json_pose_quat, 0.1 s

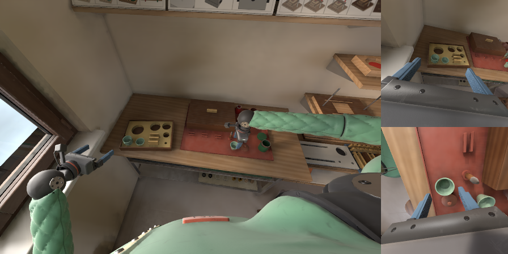R 546 -401 89, 0 0 -100, 97 -24 0, 66. L 532 295 287, 78 -37 -50, -43 -90 0, 110. Base. Head -13 52. Camera 130 -20 867, 60 -14 -79, -22 -97 0
{"right": {"position": [0.546, -0.401, 0.089], "rotation": [0.001, -0.788, -0.616, -0.001], "gripper": 0.066}, "left": {"position": [0.532, 0.295, 0.287], "rotation": [0.110, 0.846, -0.193, 0.485], "gripper": 0.110}, "base": [0.000, 0.000, 0.000], "head": [-0.226, 0.909]}

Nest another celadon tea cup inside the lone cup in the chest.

{"right": {"position": [0.546, -0.400, 0.089], "rotation": [0.000, -0.788, -0.616, -0.001]}, "left": {"rotation": [0.111, 0.845, -0.193, 0.486]}, "head": [-0.224, 0.908]}
